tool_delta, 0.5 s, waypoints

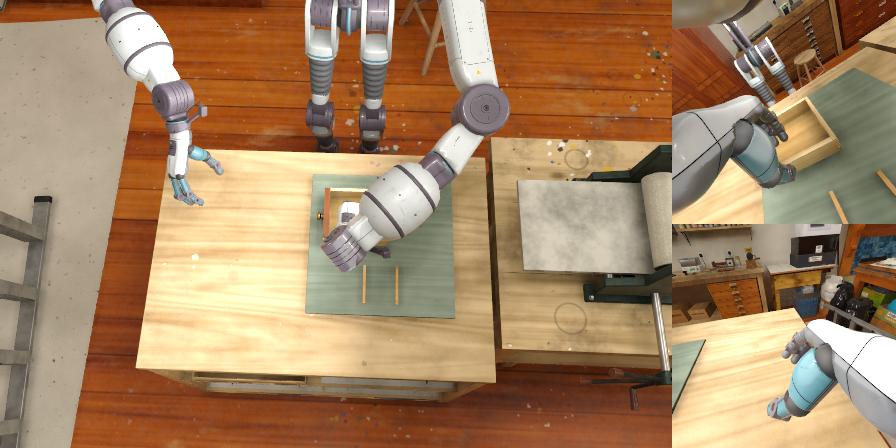R -380 1515 680, 49 83 -28, -51 1 -86, 82, tips 21 6 153, 30 109 155, 6 109 155. L 21 1526 544, 1 100 1, -1 2 -100, 44, tips 21 -26 153, 29 -90 154, 6 -91 154. Base. Camera 1636, -2 94 35, 100 2 0

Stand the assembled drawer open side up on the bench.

R500500500500500500501t500499499i500501499m500500500 L519460463501487470501t500500500i500500500m501500500 B500500500
